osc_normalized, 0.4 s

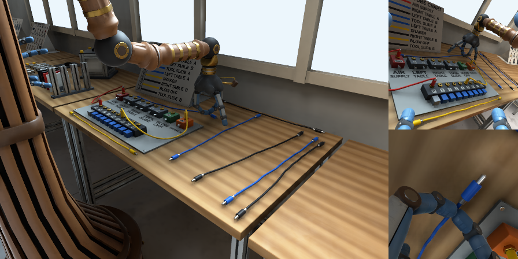R 606 -245 35, 1 0 -100, -97 24 0, 0, tips 0 -7 165, 124 0 173, 0 11 165, -121 0 174. L 123 297 244, 84 -55 1, -19 -26 95, 195, tips 0 110 179, 110 0 179, 0 -109 179, -109 0 179. Camera -221 -1006 505, 63 64 -44, 72 -70 0

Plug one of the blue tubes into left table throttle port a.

[0.010, -0.048, 0.195, 0.000, 0.000, 0.000, 1.00, 0.000, 0.000, 0.000, -0.006, 0.000, 0.002, 0.000, 0.000, 0.000, 0.000, 0.000, 0.000, 0.000, 0.000, 0.000, 0.000, 0.000, 0.000, -1.00, 0.000, 0.000, 0.000, 0.000, 0.000, 0.000, 0.000, 0.000, 0.000, 0.000, 0.000, 0.000]
